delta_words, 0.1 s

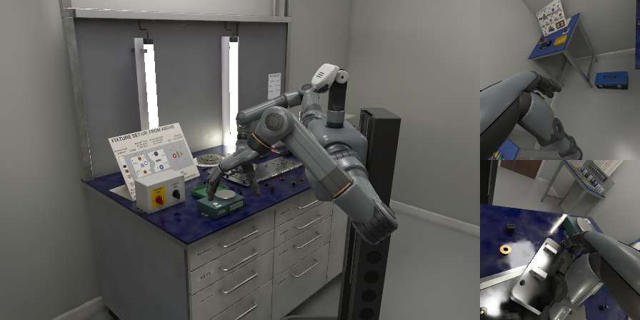R 28 646 1821, 1 100 -3, -13 -2 -99, 96, tips 17 -21 117, 30 113 119, 6 113 123, -19 113 117. L -13 406 949, 0 100 0, 100 0 -1, 96, tips 17 13 122, 29 -106 123, 6 -107 125, -18 -107 121. Base. Camera 733, 0 32 95, 100 0 0

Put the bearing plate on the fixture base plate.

R right 21 down 3 away 30 ccw 9 tipright 1t500523506i500487505m500486503r500496502 L right 0 B500500500
